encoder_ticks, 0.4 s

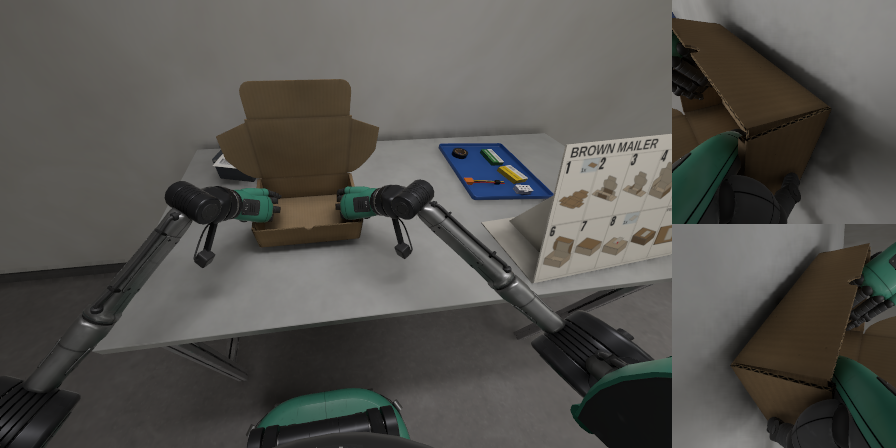R joints 30 36 -31 110 40 -56 -65, 574 -129 838, 72 -18 -67, 11 98 -14, 6, tips 19 42 123, 22 64 126, 4 63 126, -13 62 122, -27 86 109. L joints 34 31 -31 108 34 -65 -72, 587 137 850, 74 27 -61, -7 94 33, 7, tips 30 -55 112, 24 -81 129, 5 -75 123, -14 -69 120, -28 -103 103. Torso joints 224. Base. Head -8 40. Camera 149 -11 1271, 65 -10 -75, -13 -99 2
2392,2452,1697,3296,2504,1416,1313,6,19,42,123,22,64,126,4,63,126,-13,62,122,-27,86,109,2435,2404,1692,3279,2432,1307,1234,7,30,-55,112,24,-81,129,5,-75,123,-14,-69,120,-28,-103,103,224,0,0,2048,1961,2504

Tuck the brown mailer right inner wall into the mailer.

2385,2445,1689,3280,2486,1430,1315,0,18,49,121,21,62,125,4,58,124,-12,58,121,-27,86,109,2427,2401,1687,3258,2424,1333,1229,0,29,-64,105,24,-78,128,5,-71,122,-14,-65,119,-28,-105,102,224,0,0,2048,1961,2504
